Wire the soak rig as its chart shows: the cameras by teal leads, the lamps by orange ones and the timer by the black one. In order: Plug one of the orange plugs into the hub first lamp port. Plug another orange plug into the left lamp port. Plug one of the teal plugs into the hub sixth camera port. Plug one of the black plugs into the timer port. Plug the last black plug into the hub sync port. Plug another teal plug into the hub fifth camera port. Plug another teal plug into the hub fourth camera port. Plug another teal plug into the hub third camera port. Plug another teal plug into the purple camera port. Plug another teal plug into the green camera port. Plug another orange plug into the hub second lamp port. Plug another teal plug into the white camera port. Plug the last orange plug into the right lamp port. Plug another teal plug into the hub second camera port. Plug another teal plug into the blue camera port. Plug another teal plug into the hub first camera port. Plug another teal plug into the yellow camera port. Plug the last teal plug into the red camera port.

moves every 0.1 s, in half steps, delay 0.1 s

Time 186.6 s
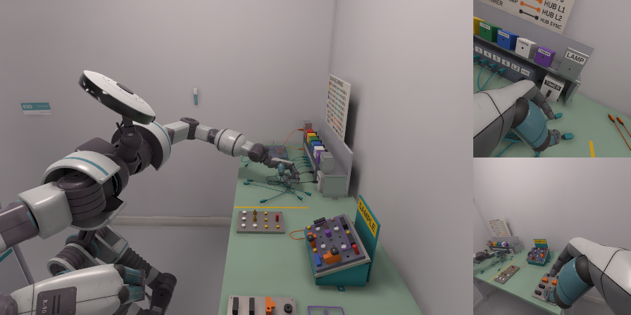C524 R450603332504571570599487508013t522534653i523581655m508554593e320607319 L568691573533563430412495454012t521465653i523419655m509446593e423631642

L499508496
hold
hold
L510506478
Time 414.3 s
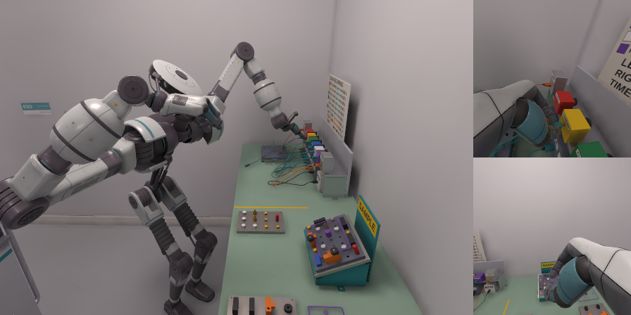C524 R478575461544578544587474458009t521537653i523579655m509554592e346608408 L601663679569573501501501400001t523457653i524428655m509444579e506533679

L504500499
L504500499
Lt501492498i501509497
Lt501491498i502511497m500500499
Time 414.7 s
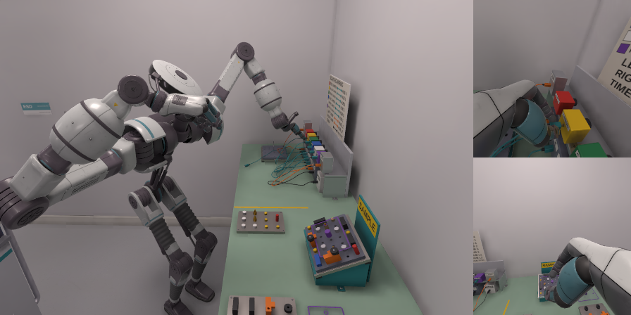C524 R478574461544578544587474458009t521537653i523579655m509554592e346608408 L601663679569573501501501400000t522457653i524428655m509444580e507534679

Lt502489497i502512496
Lt502488497i502513496
Lt502486496i503514495
Li503515495
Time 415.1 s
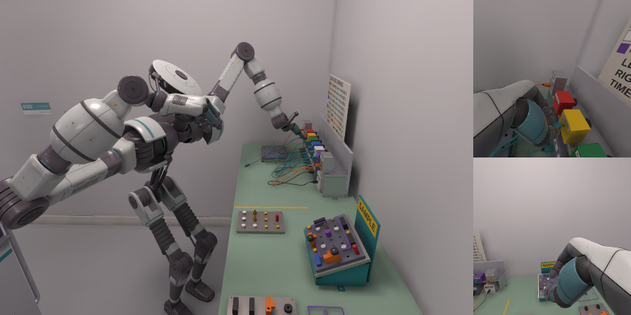C524 R478574461544578544587474458009t521537653i523579655m509554592e346608408 L601663679569573501501501400000t522457653i524429655m509444579e507534679

hold
hold
hold
L506502498t502484495i502518494
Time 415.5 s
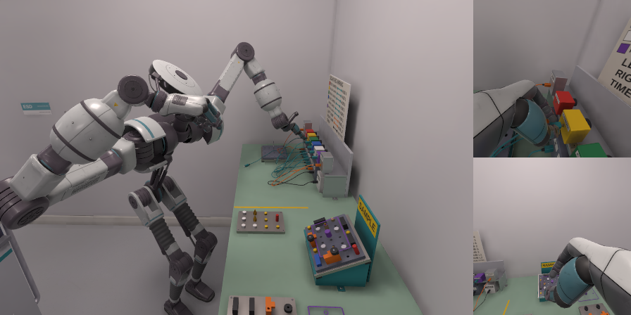C524 R478574461544578544587474458009t521537653i523579655m509554592e346608408 L601663679569573502501501400000t522456653i525429655m509444579e507534679

L509502498t503479493i503522492
L510502496i503523491
L512502495t503478492i504523491
L513504494
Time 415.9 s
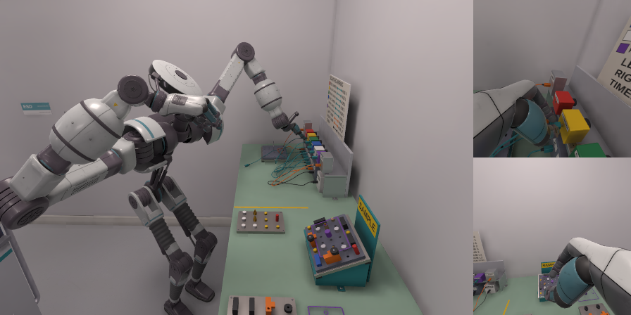C524 R478574461544578544587474458009t521537653i523579655m509554592e346608408 L602663679569573502502501400000t522456653i524429655m509444579e507534679

L512504492
L512506495t504479493
L511508498
L513506499
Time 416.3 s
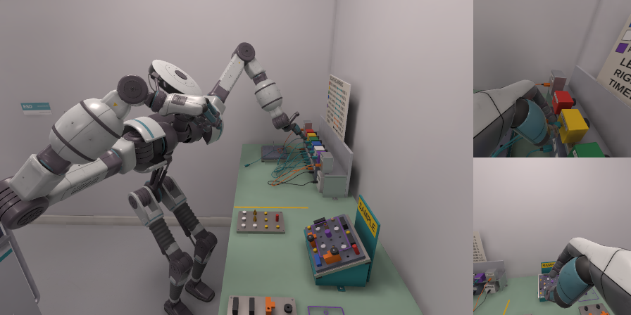C524 R478574461544578544587474458009t521537653i523579655m509554592e346608408 L603663679569573502502501400000t521455653i524429655m509444579e508534679

L513502499
L514500498
L514502495
L513506494
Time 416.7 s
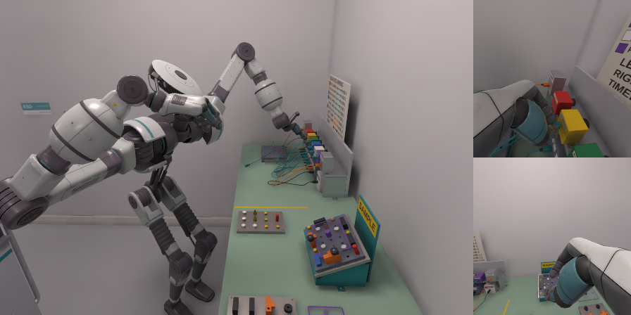C524 R478574461544578544587474458009t521537653i523579655m509554592e346608408 L603662679569573502502501400000t521455653i524429655m509444579e508534679

L513508494
L514508495
hold
hold
